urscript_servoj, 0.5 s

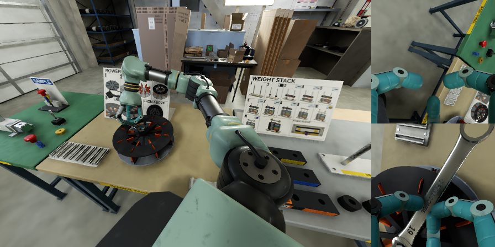R joints 89 49 -76 79 146 -113 152, 546 -271 117, -5 40 -91, 12 -91 -41, 8, tips 0 -22 135, 5 3 132, -6 4 132. L joints 83 63 -46 116 124 -117 -91, 506 318 241, 54 -19 -82, 84 8 54, 30, tips 0 23 132, 20 -12 132, -20 -11 133. Torso joints 226. Base. Head -54 40. Camera 76 -68 491, 45 -62 -65, -81 -59 0
servoj([1.5607, 0.8557, -1.3349, 1.3731, 2.5544, -1.9797, 2.6549]) # right
rq_move(241) # right
set_thumb([0.000, -0.022, 0.135]) # right
set_index([0.005, 0.003, 0.132]) # right
set_middle([-0.006, 0.004, 0.132]) # right
servoj([1.4557, 1.1047, -0.8082, 2.0222, 2.1694, -2.0362, -1.5840]) # left
rq_move(202) # left
set_thumb([0.000, 0.023, 0.132]) # left
set_index([0.020, -0.012, 0.132]) # left
set_middle([-0.020, -0.011, 0.133]) # left
set_torso([0.226])
set_base([0.000, 0.000, 0.0000])
set_head([-0.9399, 0.7038])

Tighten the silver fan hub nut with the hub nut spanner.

servoj([1.5638, 0.8913, -1.3399, 1.4064, 2.5204, -1.9293, 2.7214]) # right
rq_move(255) # right
set_thumb([0.000, -0.010, 0.127]) # right
set_index([-0.006, -0.003, 0.123]) # right
set_middle([0.005, -0.003, 0.123]) # right
rq_move(201) # left
set_thumb([0.000, 0.024, 0.132]) # left
set_base([0.000, 0.000, 0.0002])
